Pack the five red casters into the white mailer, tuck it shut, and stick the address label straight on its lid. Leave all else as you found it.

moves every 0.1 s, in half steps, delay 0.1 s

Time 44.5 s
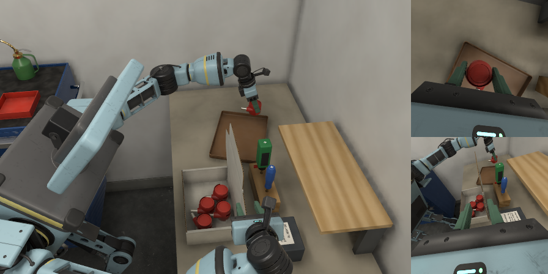C543 R526679383491541591599500510036e463690326 L554724545535594502504501400054e457683540

L416506423499516502500
L408508414499518502500
L404506411500520500500
L403506410499520502500
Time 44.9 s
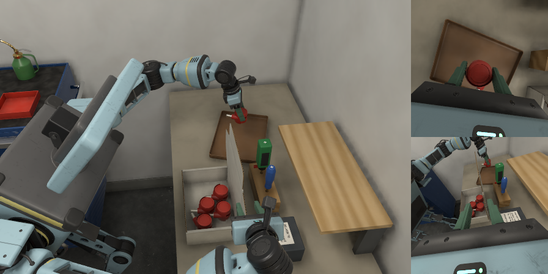C543 R526679383491542591599500510036e463690326 L538723529535594498493500400054e443685550

L408506404499520502500
L417504398499520502500
L426504392499520502500
Re502500500 L437504385499518502500e517492492
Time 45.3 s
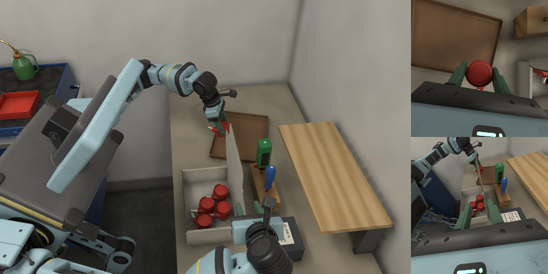C543 R526679383491542591599500510036e463690326 L516724507534594492476501403054e435687554

L447508379498518500500e539488481
R502500508 L458508372500520500500e559486470
R501500541 L466508370500520502500e574484458
R504502569 L471506375499518502500e580482447
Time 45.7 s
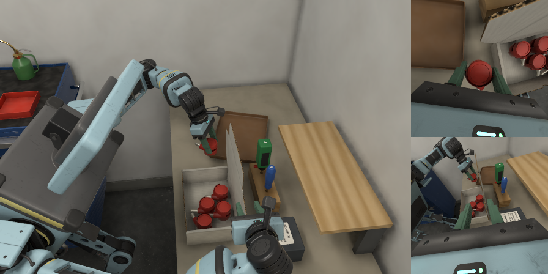C543 R526679384491541591599500510036e463690326 L505725481533594488463501407054e443684550

R505504573 L475504391498516500500e571482444
R502504561 L479502410498514500500
R500504543 L486500438
R500502527500500500500 L489498461500506500500
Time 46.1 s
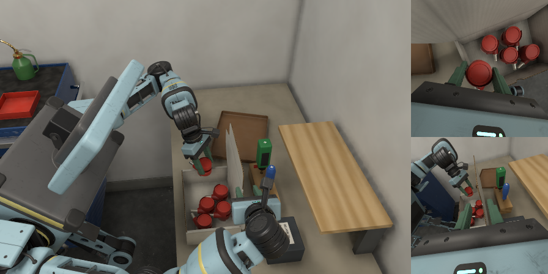C543 R526679398491542590599500510036e465690333 L499726457531594484452500412054e458681539

R499500515 L493498479
R499498506 L497498488
R500500502
hold
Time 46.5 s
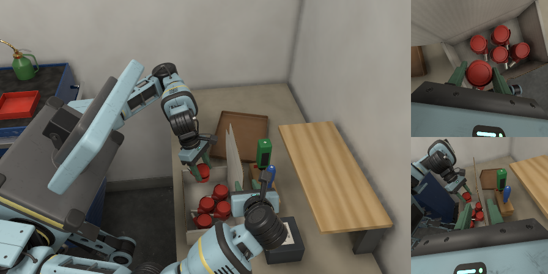C543 R526680402491542590599500510036e465691335 L498726452530594483450500413054e462680535

L500500500
hold
R499502506 L498508500
R499512529 L499538502
R497522550 L499568502
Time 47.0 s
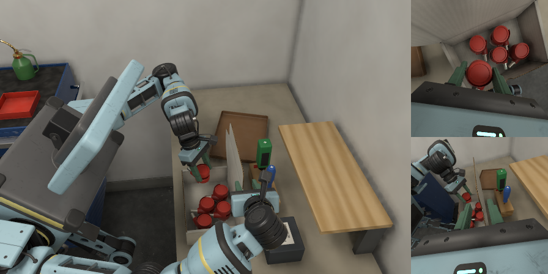C543 R526680402491542590599500510036e465691336 L498727451530594483450500413054e462680535

R496524552 L500578502
R495518540500500500465 L500572500e501528504
R497510521 L500556498e502518500
R496502507501500496500 L500540498500502500515e500514502
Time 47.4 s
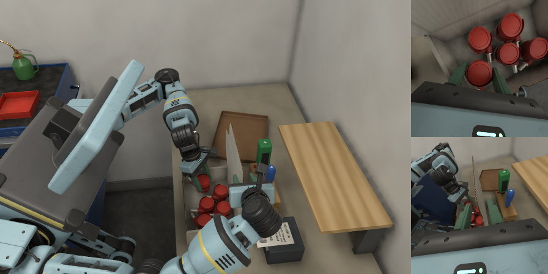C543 R526684412491542590599500510032e466695340 L498742452530594483450500413054e462687536

R491500498503500477500 L500520500500502500512e500506500
R485502495504500456500e487540452 L498506500500500500500
R481504496507500441500
R479508497507500433500 L500492500
